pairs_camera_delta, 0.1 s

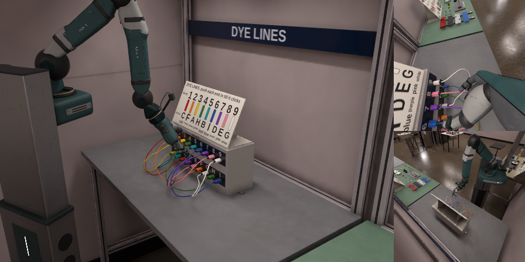R -48 42 1414, 54 35 76, 20 83 -52, 48, tips 15 4 124, 15 89 125, 6 44 74. Base. Camera 737, -1 -94 -34

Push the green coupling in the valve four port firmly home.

position x=+16 y=+14 z=-58 rotation rx=-5.7 ry=-0.2 rz=-0.7 thumb thumb_x=+0 thumb_y=+0 thumb_z=+0 index index_x=+0 index_y=+0 index_z=+0 middle middle_x=+0 middle_y=+0 middle_z=+0 | base forward=+0 left=+0 turn_left=+0.0
